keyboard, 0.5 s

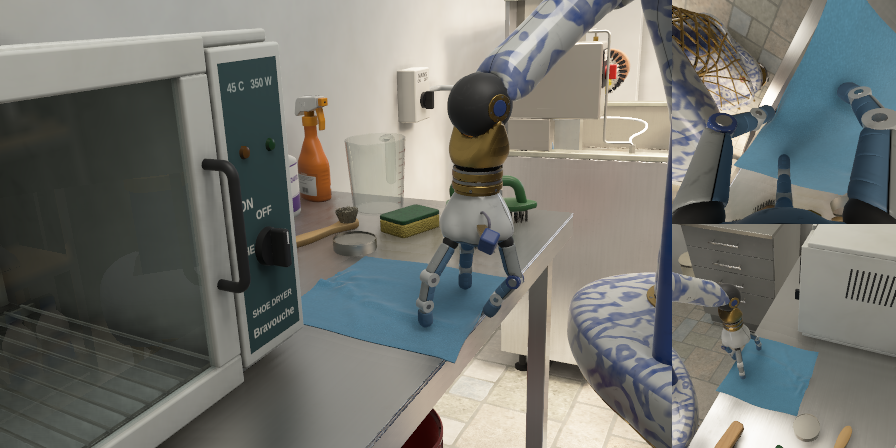R 152 357 778, -3 100 2, -84 -3 54, 95, tips 0 -21 147, 63 36 147, -63 36 147. Camera 374, -2 30 96, 100 7 0

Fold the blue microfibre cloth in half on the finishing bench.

> d8 f6 s4 i5 j8
